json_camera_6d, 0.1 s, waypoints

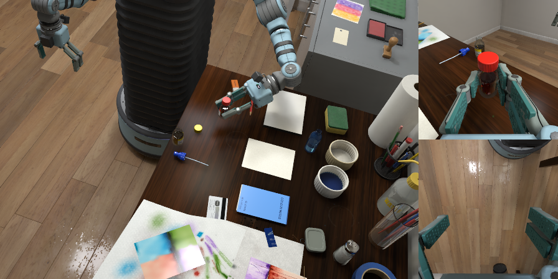R -503 -262 1309, -11 60 79, 95 29 -10, 120. L 49 -95 1203, -89 46 3, -38 -76 53, 31. Camera 1712, 11 -60 -79
{"right": {"position": [-0.503, -0.262, 1.309], "rotation": [0.289, -0.743, 0.604, 0.951, 0.293, -0.095], "gripper": 0.120}, "left": {"position": [0.049, -0.095, 1.203], "rotation": [-0.264, -0.456, -0.850, -0.378, -0.762, 0.526], "gripper": 0.031}}

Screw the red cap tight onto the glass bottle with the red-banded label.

{"right": {"position": [-0.492, -0.243, 1.292], "rotation": [-0.101, -0.746, 0.658, 0.991, -0.019, 0.131], "gripper": 0.081}, "left": {"position": [-0.011, -0.101, 1.206], "rotation": [-0.264, -0.504, -0.822, -0.272, -0.779, 0.565], "gripper": 0.000}}
